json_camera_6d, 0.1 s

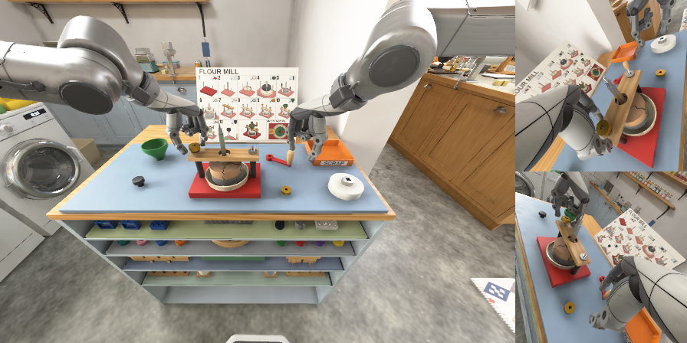R 107 -51 420, 0 77 63, -56 -53 64, 27, tips 14 20 134, 16 81 136, 7 47 80, -11 43 71. L -170 -69 454, -1 77 63, -62 49 -61, 22, tips 14 -24 134, 16 -78 136, 7 -46 80, -11 -43 71. Camera 380, 0 -77 -63
{"right": {"position": [0.107, -0.051, 0.420], "rotation": [-0.829, 0.352, -0.435, -0.560, -0.527, 0.639], "gripper": 0.027, "thumb": [0.014, 0.020, 0.134], "index": [0.016, 0.081, 0.136], "middle": [0.007, 0.047, 0.080], "ring": [-0.011, 0.043, 0.071]}, "left": {"position": [-0.170, -0.069, 0.454], "rotation": [0.781, 0.403, -0.478, -0.625, 0.488, -0.610], "gripper": 0.022, "thumb": [0.014, -0.024, 0.134], "index": [0.016, -0.078, 0.136], "middle": [0.007, -0.046, 0.080], "ring": [-0.011, -0.043, 0.071]}}

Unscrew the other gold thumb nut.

{"right": {"position": [0.107, -0.051, 0.420], "rotation": [-0.829, 0.352, -0.435, -0.560, -0.527, 0.639], "gripper": 0.028, "thumb": [0.014, 0.020, 0.134], "index": [0.016, 0.081, 0.136], "middle": [0.007, 0.047, 0.079], "ring": [-0.011, 0.043, 0.071]}, "left": {"position": [-0.170, -0.070, 0.455], "rotation": [0.498, 0.551, -0.669, -0.867, 0.313, -0.387], "gripper": 0.022, "thumb": [0.014, -0.023, 0.134], "index": [0.016, -0.078, 0.136], "middle": [0.007, -0.047, 0.080], "ring": [-0.011, -0.043, 0.071]}}
